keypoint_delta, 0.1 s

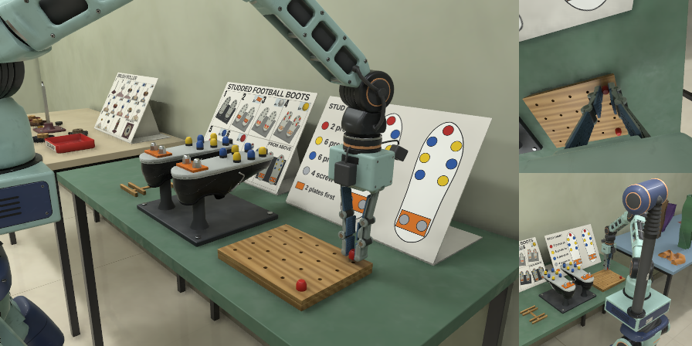R 172 364 720, 0 100 0, 65 0 -76, 16. Base. Camera 404, 0 30 95, 100 0 0

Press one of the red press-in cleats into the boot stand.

R494469509510499488490499513 B500500500
